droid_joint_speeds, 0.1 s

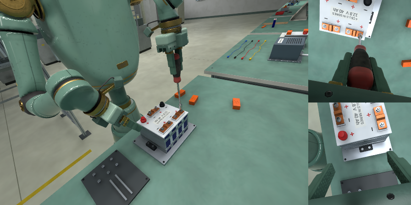R joints 5 19 -8 114 97 -128 -18, 346 -169 200, 1 50 -86, 100 -1 0, 94. L joints 99 19 -110 105 -116 83 62, 404 46 314, 8 -1 -100, 0 100 -1, 29. Torso joints 522. Base. Camera 680 -335 504, -61 55 -57, 73 66 -15

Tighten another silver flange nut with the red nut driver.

[-0.01, -0.01, 0.00, 0.01, -0.02, 0.00, -0.01, 0.14, -0.20, 0.03, 0.24, -0.07, -0.18, 0.32, 1.84, 0.82, 0.004, 0.000, 0.000, 0.00]
